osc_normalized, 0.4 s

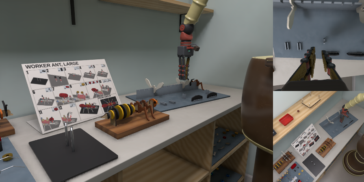R 554 145 156, -1 1 -100, 25 -97 -1, 20. Base. Camera -431 849 338, 90 -36 -23, -37 -93 0

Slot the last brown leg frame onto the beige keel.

[0.316, -0.451, 0.004, 0.001, -0.007, -0.032, 0.70, 0.000, 0.000, 0.000]
